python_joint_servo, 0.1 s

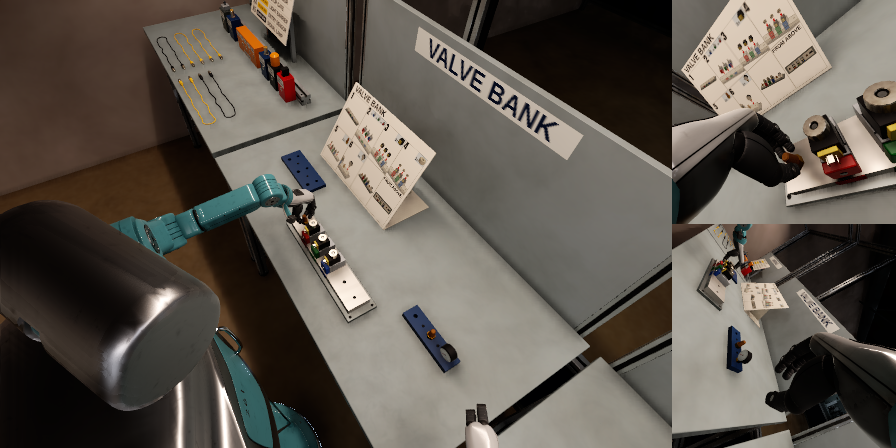R joints 7 28 8 111 71 -63 -60, 480 -260 172, 50 18 -85, 45 78 44, 30, tips 15 24 125, 24 69 125, 6 69 125. L joints 5 42 1 99 27 -65 27, 457 457 60, 0 0 -100, -94 -33 0, 17, tips 15 -31 125, 24 -63 126, 6 -63 125. Torso joints 409. Base. Camera 182 -229 977, 30 53 -79, 87 -49 0
right.servo_j([0.120, 0.493, 0.143, 1.937, 1.240, -1.097, -1.041])
right.gripper.move(0.030)
right.move_thumb(0.015, 0.024, 0.125)
right.move_index(0.024, 0.069, 0.125)
right.move_middle(0.006, 0.069, 0.125)
left.servo_j([0.080, 0.734, 0.016, 1.722, 0.466, -1.131, 0.469])
left.gripper.move(0.017)
left.move_thumb(0.015, -0.031, 0.125)
left.move_index(0.024, -0.063, 0.126)
left.move_middle(0.006, -0.063, 0.125)
torso.move(0.409)
base.move(0.000, 0.000, 0.000)

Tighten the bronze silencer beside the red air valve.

right.move_thumb(0.015, 0.024, 0.124)
right.move_index(0.024, 0.069, 0.126)
left.servo_j([0.166, 0.564, 0.008, 1.739, 0.094, -1.398, 0.855])
left.gripper.move(0.008)
left.move_thumb(0.015, -0.036, 0.125)
left.move_index(0.024, -0.057, 0.126)
left.move_middle(0.006, -0.058, 0.125)
